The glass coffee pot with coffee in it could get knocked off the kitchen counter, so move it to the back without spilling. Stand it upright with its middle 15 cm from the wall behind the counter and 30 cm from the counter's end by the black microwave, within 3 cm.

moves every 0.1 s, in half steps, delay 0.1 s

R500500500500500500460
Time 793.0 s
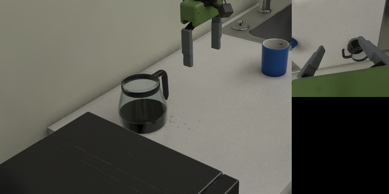C531 R525632515500600500433500426104

R500502502502500502460
R496504507505500505460
R493508513510500510460
R488512518515500518460
R487514524520500523463
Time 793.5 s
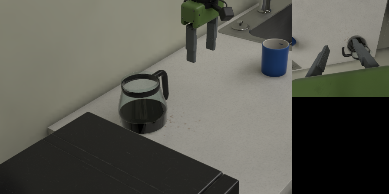C531 R524633517495600505433500426063

R484516527523500524500
R483518529525500526500
R483518529525500528500
R482516527525500528500
R480516526525500528500
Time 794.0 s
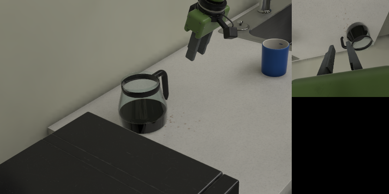C531 R519638524473593525433500426033

R481514522523500526500
R484514519522500523500
R485512513517498518500
R485512511512498513500
R488514510
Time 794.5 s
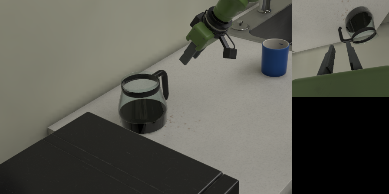C531 R515642529455580540433500426033

R490514508
R493512505
hold
hold
hold
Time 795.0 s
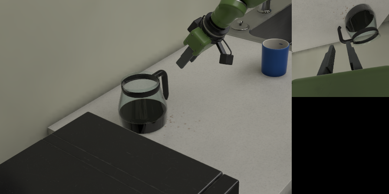C531 R513644530454579541433500425033

R494512507
R484528515
R472548527
R464562535
R461570539
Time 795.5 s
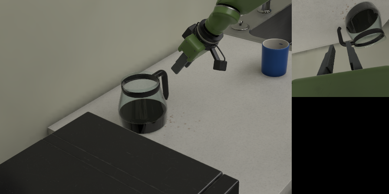C531 R509651534454579541433500425033

R461568537
R467556530
R474544525
R479534520
R484528515
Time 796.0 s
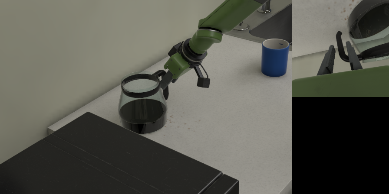C531 R501666542454579541433500425033

R492514508
R497504503
hold
hold
R502500500500500500467
hold
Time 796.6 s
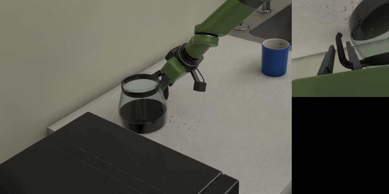C531 R499669543454579541433500425033

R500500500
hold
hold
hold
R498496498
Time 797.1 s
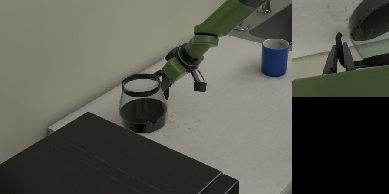C531 R499669543455579541433501425016

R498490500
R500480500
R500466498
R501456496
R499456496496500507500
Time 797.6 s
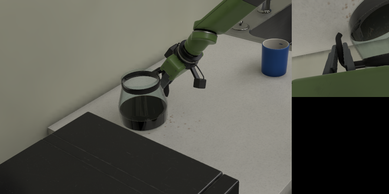C531 R499665544456579542433502425016

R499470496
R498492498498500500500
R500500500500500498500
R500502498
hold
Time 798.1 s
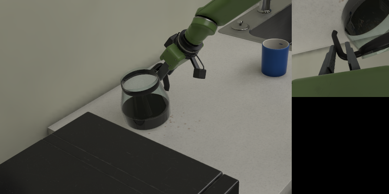C531 R499660543455579541433500425028

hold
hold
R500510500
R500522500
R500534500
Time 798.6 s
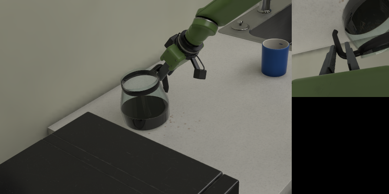C531 R499661543455579541434501425021

R500536498
R502534500
R504534499
R503534497
hold
